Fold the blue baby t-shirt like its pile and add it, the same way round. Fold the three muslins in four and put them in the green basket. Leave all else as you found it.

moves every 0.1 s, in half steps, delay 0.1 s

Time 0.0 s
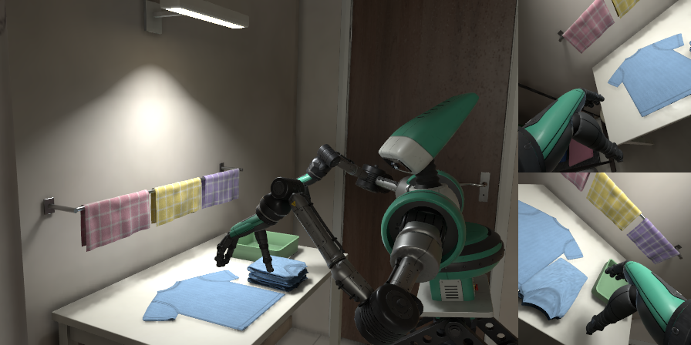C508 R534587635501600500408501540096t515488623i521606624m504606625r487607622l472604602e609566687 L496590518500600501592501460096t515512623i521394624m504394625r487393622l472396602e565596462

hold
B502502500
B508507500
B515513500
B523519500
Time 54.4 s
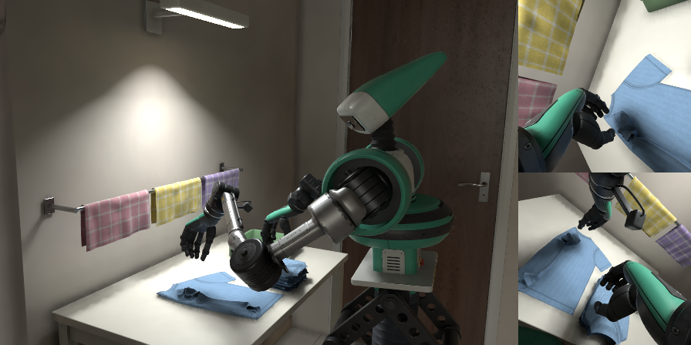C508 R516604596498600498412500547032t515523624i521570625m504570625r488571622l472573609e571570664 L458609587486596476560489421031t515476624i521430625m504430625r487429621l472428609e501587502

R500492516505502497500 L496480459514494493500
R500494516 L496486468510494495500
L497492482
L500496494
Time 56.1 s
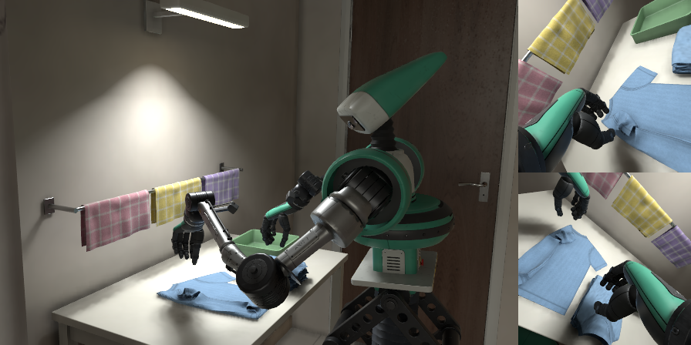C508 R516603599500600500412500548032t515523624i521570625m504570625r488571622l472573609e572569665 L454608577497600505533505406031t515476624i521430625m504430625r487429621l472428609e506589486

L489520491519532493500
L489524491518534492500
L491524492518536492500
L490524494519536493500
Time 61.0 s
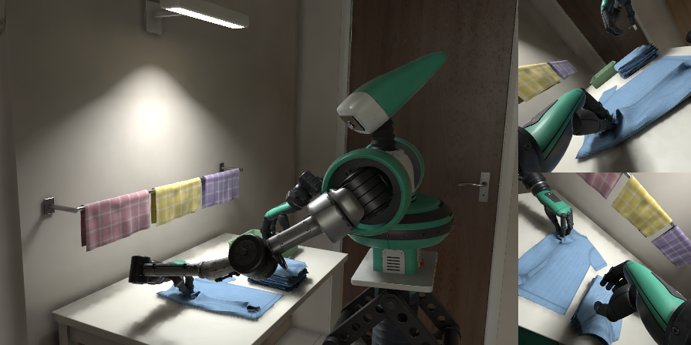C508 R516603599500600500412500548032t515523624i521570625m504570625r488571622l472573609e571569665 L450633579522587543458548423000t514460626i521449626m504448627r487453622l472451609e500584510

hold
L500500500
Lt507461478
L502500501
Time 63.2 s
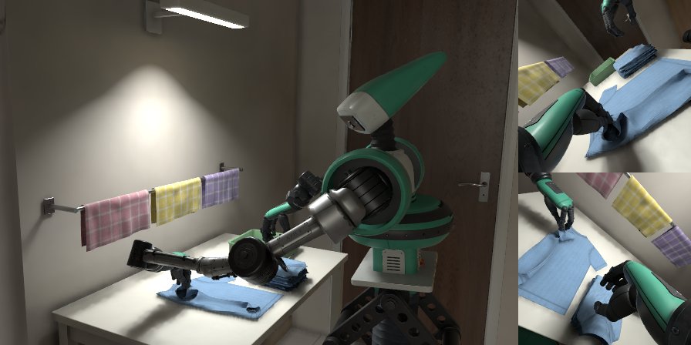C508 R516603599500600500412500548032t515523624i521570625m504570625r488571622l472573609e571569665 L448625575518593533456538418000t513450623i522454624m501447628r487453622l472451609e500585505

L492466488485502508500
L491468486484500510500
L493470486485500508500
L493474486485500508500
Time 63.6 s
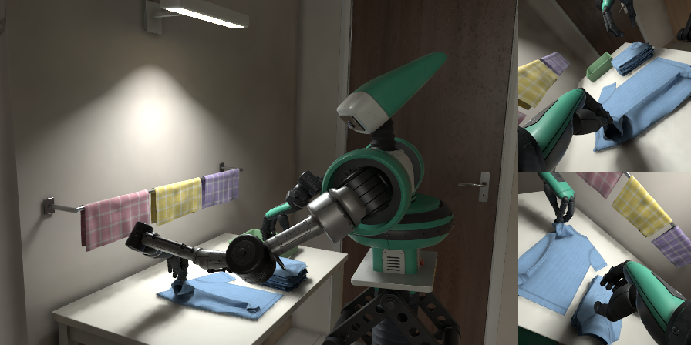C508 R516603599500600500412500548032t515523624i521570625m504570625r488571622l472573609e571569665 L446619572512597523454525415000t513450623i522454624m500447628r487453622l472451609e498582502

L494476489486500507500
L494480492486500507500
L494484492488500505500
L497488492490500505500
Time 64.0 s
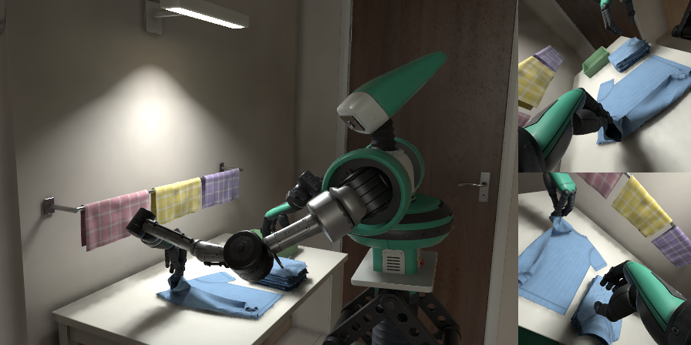C508 R516603599500600500412500548032t515523624i521570625m504570625r488571622l472573609e571569665 L445615570507599514453516413000t513450623i522454624m500447628r487453622l472451609e497581501

L497490495492500503500
L500494497495500503500
L500498500
hold
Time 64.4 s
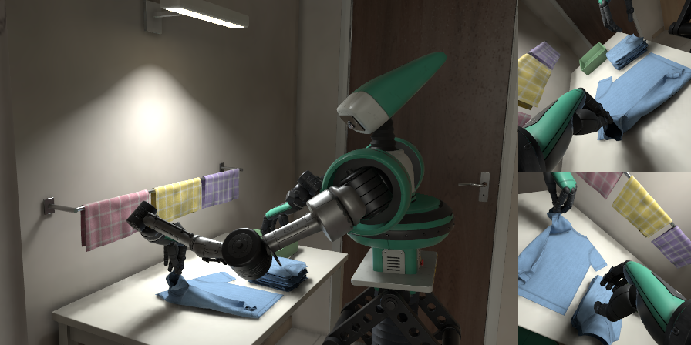C508 R516603599500600500412500548032t515523624i521570625m504570625r488571622l472573609e571569665 L445614569505599509453510412000t513450623i522454624m500447628r487453622l472451609e496579500

hold
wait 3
R498500496501494498500t500503500i500498500m500498500r500497500l500497500
R495500490501488498500t500504500m500499500
R492500485500484500500t501511498i500495499m500497499
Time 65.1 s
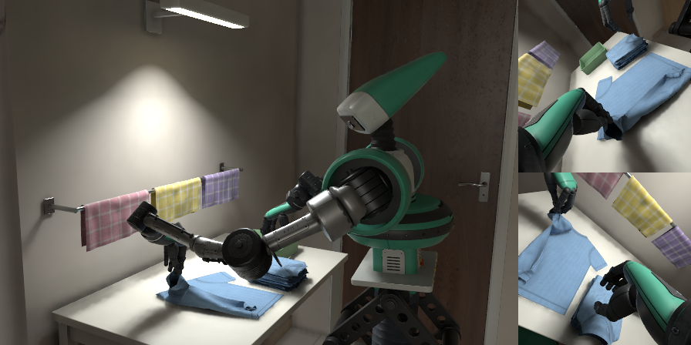C508 R516603599500600500411500546031t515524624i521570625m504569625r488570622l472572609e571569665 L445614569505599509453510412000t513450623i522454624m500447628r487453622l472451609e496579500

R490500484500484500500t500502500i500499500m500499500
R489500482500482500500t500498500
R490502481500480500500e496492502
R489502480500478500500e496492502
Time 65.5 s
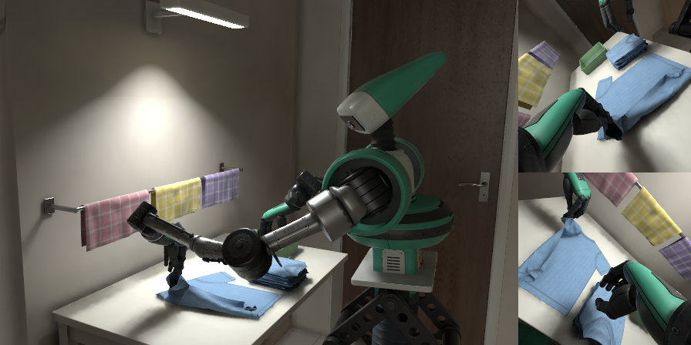C508 R514603595500600501406500534025t515528624i521567625m504568625r488568622l472570609e570568664 L445614569505599509453510412000t513450623i522454624m500447628r487453622l472451609e496579500

R489504480500478500500e497496500
R487504478499476502500e497498500
R486506477499474502500 Le497496495
R486508477500472500500
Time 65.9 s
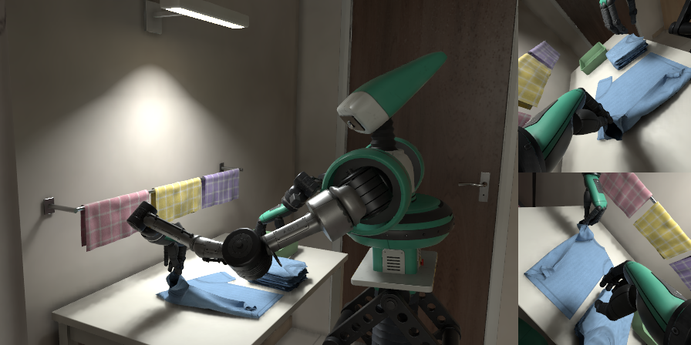C508 R511604591500600501402500517026t515526624i521567625m504568625r488568622l472570609e569567664 L445614569505599509453510412000t513450623i522454624m500447628r487453622l472451609e496579500

R485508474500472500500
R485510474499470502500
R484510473499470502500
R484512476500468500500
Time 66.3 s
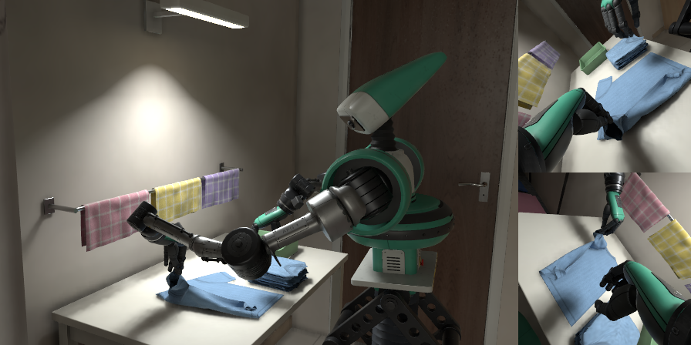C508 R507606586500600501400500496026t515526624i521567625m504568625r488568622l472570609e568568664 L445614569505599509453510412000t513450623i522454624m500447628r487453622l472451609e496579500

R483512474500468500500
R483514474499468502500
R483514474499468502500
R485516474500468500500
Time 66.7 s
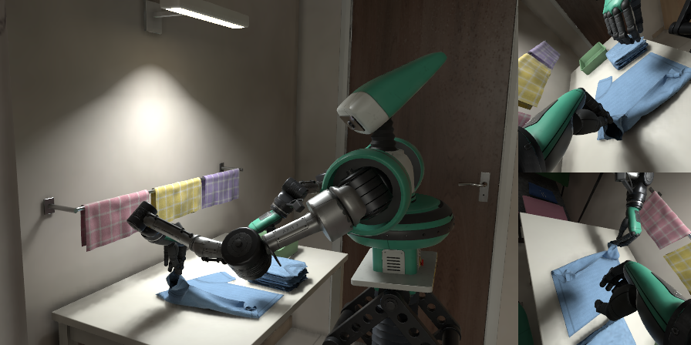C508 R504609580500600501404500473026t515526624i521568625m504568625r488568622l472570609e566568662 L445614569505599509453510412000t513450623i522454624m500447628r487453622l472451609e496579500

R484516476500468500500
R484516476500468500500
R484516478499468502500e487494494
R484516478499468502500
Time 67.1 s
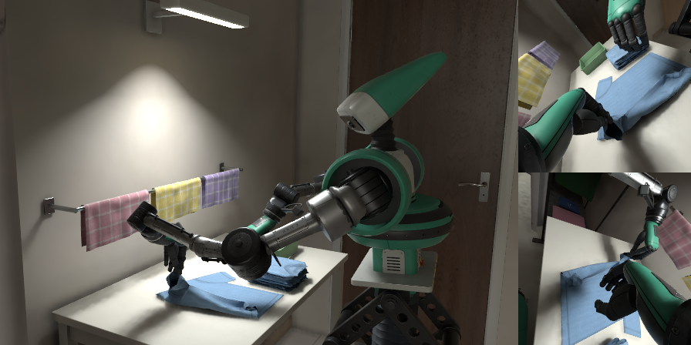C508 R500613575500600501413500451026t515526624i521568625m504568625r488568622l472570609e563568660 L445614569505599509453510412000t513450623i522454624m500447628r487453622l472451609e496579500

R486518480500468500500
R486520480500470500500
R486522480500472500500
R487522481499472502500
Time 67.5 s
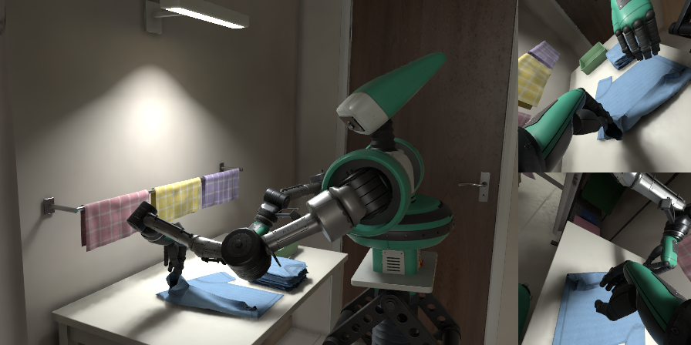C508 R497617571500600501426500433026t515526624i521568625m504568625r488568622l472570609e560568658 L445614569505599509453510412000t513450623i522454624m500447628r487453622l472451609e496579500

R488524484499474502500
R489526485500476500500
R489526485500476500500
R491524486500478500500
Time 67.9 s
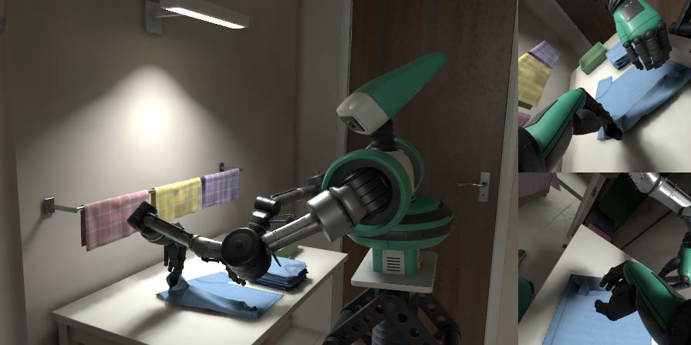C508 R495622568499600500438500421026t515526624i521568625m504568625r488568622l472570609e558569655 L445614569505599509453510412000t513450623i522454624m500447628r487453622l472451609e496579500

R491522489500480500500
R491520489500480500500
R492520491500482500500
R494518492500486500500
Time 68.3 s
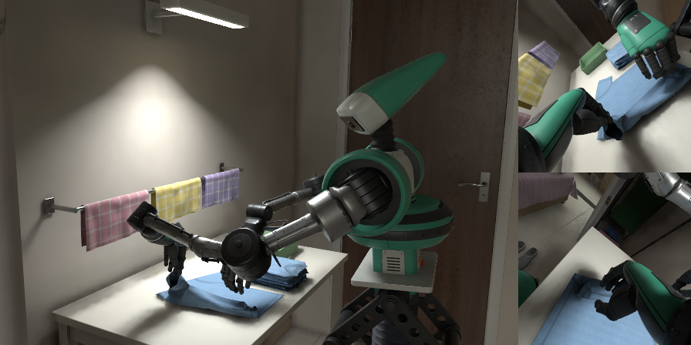C508 R493627565499600500451500413026t515526624i521568625m504568625r488568622l472570609e555570652 L445614569505599509453510412000t513450623i522454624m500447628r487453622l472451609e496579500

R495514493500488500500
R498508496
R500502497500496500500
R500500500
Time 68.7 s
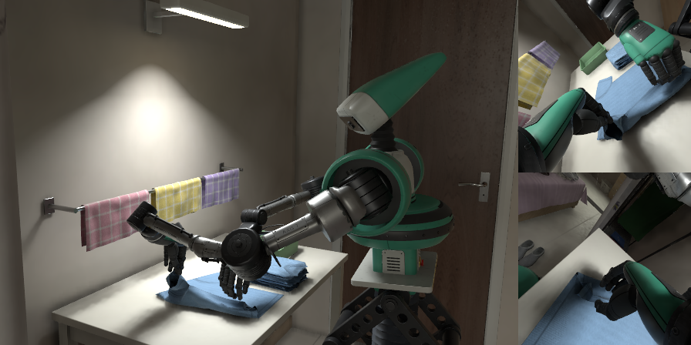C508 R492630563500600500459500409026t515526624i521568625m504568625r488568622l472570609e553572649 L445614569505599509453510412000t513450623i522454624m500447628r487453622l472451609e496579500

hold
R502502501
R502512501
R503522503
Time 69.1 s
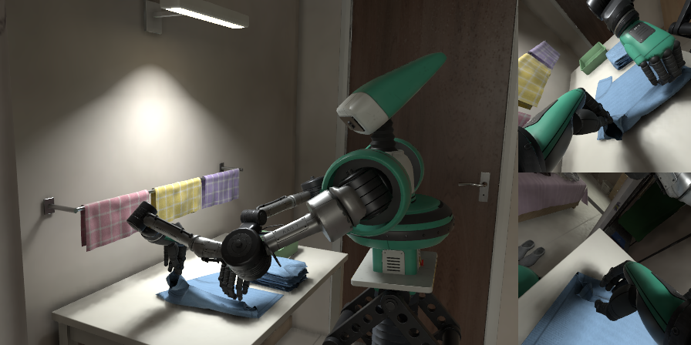C508 R492630563500600500460500408026t515526624i521568625m504568625r488568622l472570609e553572649 L445614569505599509453510412000t513450623i522454624m500447628r487453622l472451609e496579500

R504526501
R503526500e504504498
R501522498
R500518500
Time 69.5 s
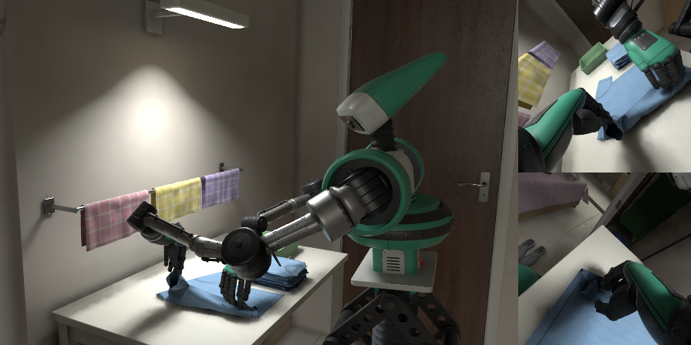C508 R492636564500600500460500408026t515526624i521568625m504568625r488568622l472570609e554574649 L445614569505599509453510412000t513449623i522454624m500447628r487453622l472451609e496579500

hold
hold
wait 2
Rt500502500i500498500m500497500r500497500l500497500
Rt500504500i500496500m500495500r500494500l500495500
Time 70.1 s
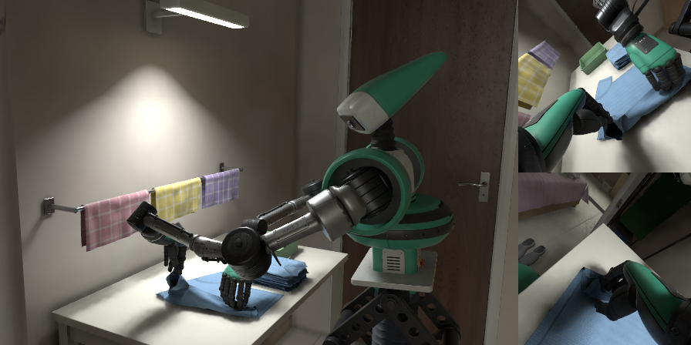C508 R492637564500600500460500408026t515526624i521567625m504568625r488567622l472570609e554574648 L445614569505599509453510412000t513449623i522454624m500447628r487453622l472451609e496578500

Ri500495500m500495500l500495500
Rt500503500i500495500m500495500r500494500l500495500
Rt500503500i500495500m500495500r500494500l500495500
Rt500503500i500495500m500495500r500494500l501495500
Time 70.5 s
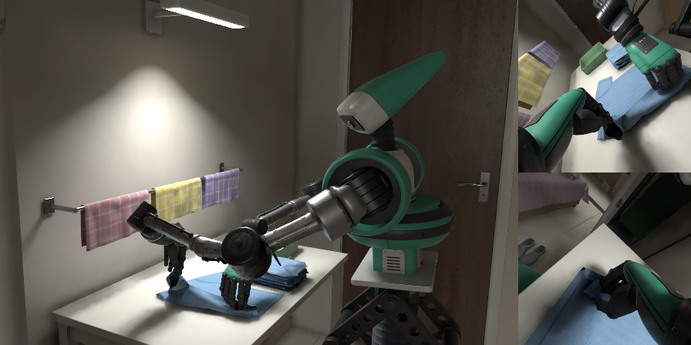C508 R492637564500600500460500408017t515530624i521562625m504562625r488561622l472564609e554574648 L445614569505599509453510412000t513449623i522454624m500447628r487453622l472451609e496578500

Rt500503500i500495500m500495500r500494500l501495500
Rt500504500i500495500m500495500r500494500l500495500
Ri500495500m500495500r500494500l500496500
Rt499504500i500495500m500495500r500494499l500496500
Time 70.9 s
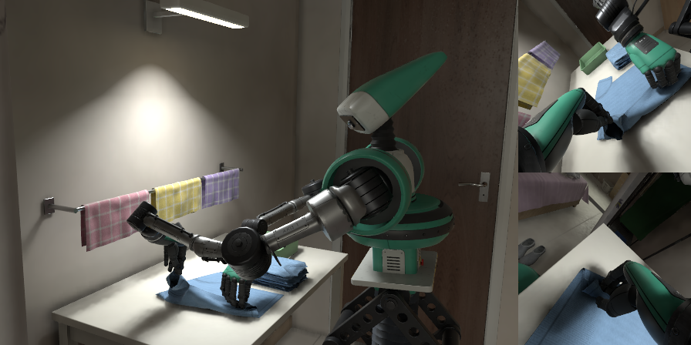C508 R492637564500600500460500408007t516534624i521556626m504556625r488553622l473557609e554574648 L445614569505599509453510412000t513449623i522454624m500447628r487453622l472451609e496578500

Rt499504501i500494500m500494500r500495499l500495500
Rt500504500i500494499m500494500
Rt500506500i500494499l500495500
Rt500509499
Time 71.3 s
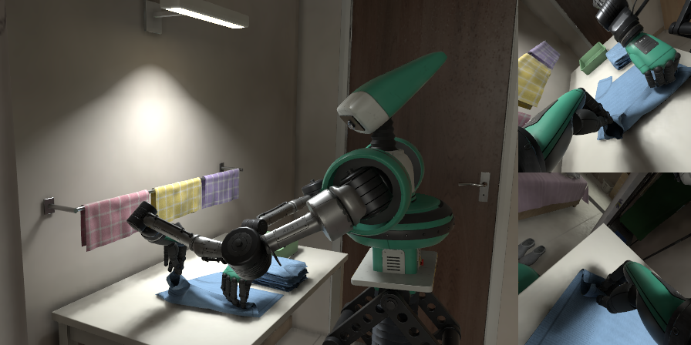C508 R492637564500600500460500408000t515536625i521551626m503549627r488547621l472551609e554574648 L445614569505599509453510412000t513449623i522454624m500447628r487453622l472451609e496578500

Rt502518494i499491497m501494497
Rt504533485i497483492m502490494
Rt506543476i496476488m502487492
hold
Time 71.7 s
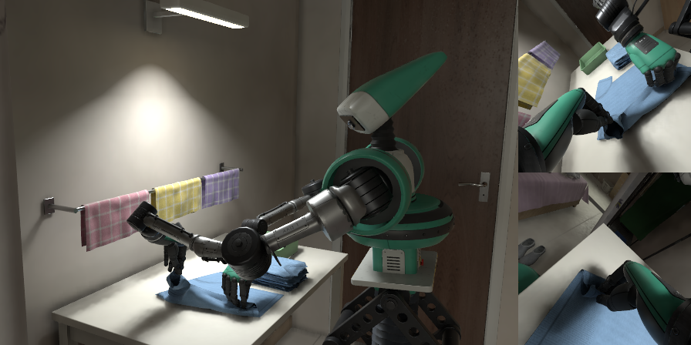C508 R492637564500600500460500408000t516537626i523550626m506550627r488547621l472549609e554574648 L445614569505599509453510412000t513449623i522454624m500447628r487453622l472451609e496578500

Ri495477488m500486492
hold
Ri496476488
hold
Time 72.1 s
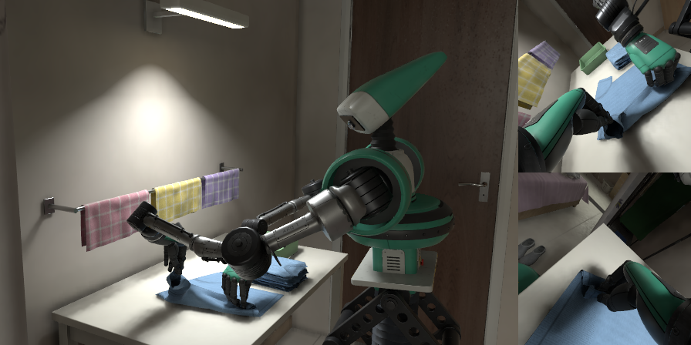C508 R492637564500600500460500408000t514540625i522552626m502548626r488547621l472548609e554574648 L445614569505599509453510412000t513449623i522454624m500447628r487453622l472451609e496578500

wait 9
L498500499
R498494496 L497500495501500498500
R498488490501502498500 L496500489504500498500
R496482486504502498500 L495500485504500498500
R496478483505502497500 L493502481504500498500
